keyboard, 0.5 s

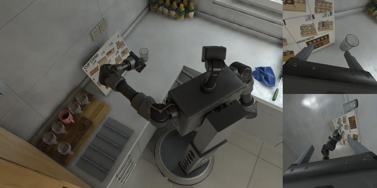R 214 1273 848, -78 -20 60, -24 97 0, 110. L -121 1306 1024, -24 65 72, 95 -1 32, 100. Base. Camera 1468, -4 87 49, 100 5 0

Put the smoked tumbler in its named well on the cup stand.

L> a1 r1 B 0 0 -10.2
